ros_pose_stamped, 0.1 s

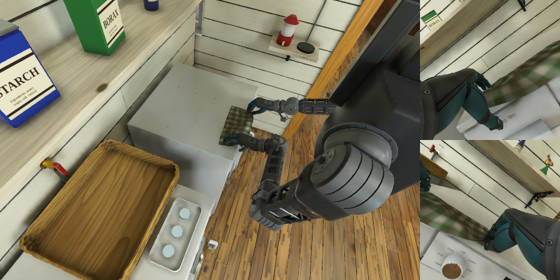R 382 -301 21, 49 12 -86, 84 19 51, 0, tips 13 36 126, 22 51 126, 4 51 126, -13 47 121. L 349 -70 -3, 50 11 -86, -84 -19 -51, 84, tips 15 0 125, 21 -97 126, 4 -101 125, -12 -92 122. Base. Camera 188 552 860, 26 -53 -80, -83 -54 9
right_pose: {position: {x: 0.3818, y: -0.3008, z: 0.0210}, orientation: {x: 0.601, y: 0.755, z: 0.209, w: 0.160}}
right_gripper: {position: 0.0000}
right_thumb: {thumb_x: 0.0131, thumb_y: 0.0365, thumb_z: 0.1257}
right_index: {index_x: 0.0215, index_y: 0.0513, index_z: 0.1259}
right_middle: {middle_x: 0.0041, middle_y: 0.0510, middle_z: 0.1262}
right_ring: {ring_x: -0.0126, ring_y: 0.0472, ring_z: 0.1207}
left_pose: {position: {x: 0.3488, y: -0.0701, z: -0.0026}, orientation: {x: -0.755, y: 0.600, z: -0.165, w: 0.207}}
left_gripper: {position: 0.0843}
left_thumb: {thumb_x: 0.0153, thumb_y: 0.0003, thumb_z: 0.1248}
left_index: {index_x: 0.0212, index_y: -0.0971, index_z: 0.1255}
left_middle: {middle_x: 0.0044, middle_y: -0.1008, middle_z: 0.1255}
left_ring: {ring_x: -0.0125, ring_y: -0.0923, ring_z: 0.1217}
base: {forward: 0.0000, left: 0.0000, turn_left: 0.000}

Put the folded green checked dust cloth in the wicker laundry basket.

right_pose: {position: {x: 0.3817, y: -0.3007, z: 0.0208}, orientation: {x: 0.601, y: 0.755, z: 0.209, w: 0.160}}
right_thumb: {thumb_x: 0.0161, thumb_y: 0.0568, thumb_z: 0.1186}
right_index: {index_x: 0.0198, index_y: 0.0382, index_z: 0.1205}
right_middle: {middle_x: 0.0043, middle_y: 0.0446, middle_z: 0.1234}
right_ring: {ring_x: -0.0124, ring_y: 0.0463, ring_z: 0.1202}
left_pose: {position: {x: 0.3466, y: -0.0737, z: 0.0052}, orientation: {x: -0.750, y: 0.593, z: -0.184, w: 0.230}}
left_gripper: {position: 0.0674}
left_thumb: {thumb_x: 0.0153, thumb_y: -0.0066, thumb_z: 0.1253}
left_index: {index_x: 0.0212, index_y: -0.0893, index_z: 0.1262}
left_middle: {middle_x: 0.0044, middle_y: -0.0946, middle_z: 0.1256}
left_ring: {ring_x: -0.0125, ring_y: -0.0912, ring_z: 0.1216}
base: {forward: 0.0001, left: 0.0000, turn_left: 0.000}
